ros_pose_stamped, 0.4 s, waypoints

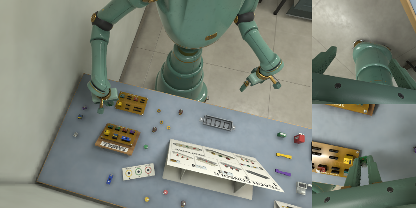R 174 -537 896, 0 1 -100, -24 -97 -1, 15. L 372 176 879, 0 0 -100, 0 -100 0, 110. Base. Camera 616 -485 1896, -32 15 -94, 41 91 0
right_pose: {position: {x: 0.1739, y: -0.5371, z: 0.8962}, orientation: {x: -0.993, y: 0.121, z: 0.000, w: 0.005}}
right_gripper: {position: 0.0148}
left_pose: {position: {x: 0.3721, y: 0.1757, z: 0.8790}, orientation: {x: -1.000, y: 0.000, z: 0.000, w: 0.000}}
left_gripper: {position: 0.1100}
base: {forward: 0.0000, left: 0.0000, turn_left: 0.000}

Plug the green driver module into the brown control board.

right_pose: {position: {x: 0.1684, y: -0.4927, z: 0.8977}, orientation: {x: -0.995, y: -0.101, z: 0.003, w: 0.012}}
right_gripper: {position: 0.0052}
left_pose: {position: {x: 0.3722, y: 0.1759, z: 0.8790}, orientation: {x: -1.000, y: 0.000, z: 0.000, w: 0.000}}
